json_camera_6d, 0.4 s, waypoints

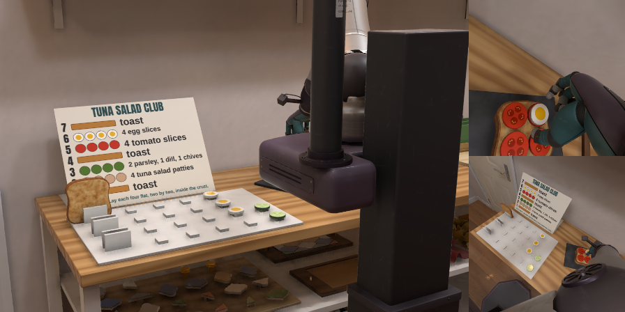R 192 -28 1843, 2 97 25, -35 -23 91, 38, tips 15 10 124, 15 83 125, 7 43 74, -10 40 64, -22 39 59. Base. Camera 529, -1 -97 -24
{"arm": {"position": [0.192, -0.028, 1.843], "rotation": [-0.937, 0.103, -0.333, -0.348, -0.227, 0.910], "gripper": 0.038, "thumb": [0.015, 0.010, 0.124], "index": [0.015, 0.083, 0.125], "middle": [0.007, 0.043, 0.074], "ring": [-0.010, 0.040, 0.064], "little": [-0.022, 0.039, 0.059]}, "base": [0.000, 0.000, 0.000]}

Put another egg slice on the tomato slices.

{"arm": {"position": [0.102, 0.014, 1.702], "rotation": [-0.920, 0.198, -0.339, -0.379, -0.219, 0.899], "gripper": 0.038, "thumb": [0.015, 0.010, 0.124], "index": [0.015, 0.084, 0.125], "middle": [0.007, 0.043, 0.074], "ring": [-0.010, 0.040, 0.066], "little": [-0.021, 0.039, 0.059]}, "base": [0.000, 0.000, 0.000]}
